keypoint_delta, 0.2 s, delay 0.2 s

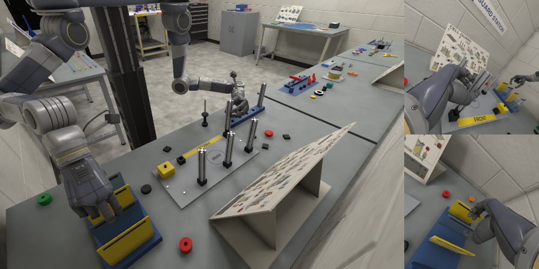R -216 410 239, 0 100 1, 64 1 -77, 34, tips 15 22 124, 23 71 126, 6 71 125, -10 40 66, -21 40 59. L 121 429 689, -67 22 -71, -68 22 70, 12, tips 22 -34 124, 25 -63 126, 3 -60 124, -10 -43 56, -22 -42 51. Base. Camera 568, 0 63 78, 100 0 0

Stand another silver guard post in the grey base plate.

R500500500497500503503500496t500500500i500501500m500500500r500500500l500500500 L500510500508498492492504509t499464481i495522491m502517491r500500500l501500500 B500500500
